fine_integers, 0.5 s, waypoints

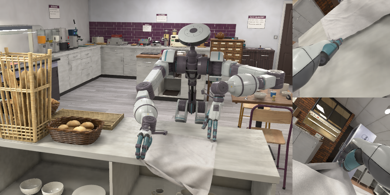R 1185 -125 958, 72 1 -70, 70 1 72, 0, tips 21 55 150, 30 68 153, 6 69 153. L 690 196 953, -34 0 -94, -94 0 34, 35, tips 73 -128 92, 38 -177 120, 6 -190 126. Camera 2397 190 1599, -94 -23 -27, -24 97 1
118542,-12477,95840,17442,17613,7429,0,2150,5505,15022,2982,6776,15276,632,6914,15293,68979,19609,95312,20333,-20322,-3527,3501,7267,-12788,9159,3771,-17700,11985,623,-18958,12582

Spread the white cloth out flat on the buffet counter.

118538,-12510,95817,17447,17611,7428,0,2347,6386,14692,2940,6062,14996,612,6646,15158,68643,19616,95132,20314,-20312,-3549,3539,7268,-12793,9149,3768,-17714,11969,609,-18919,12603
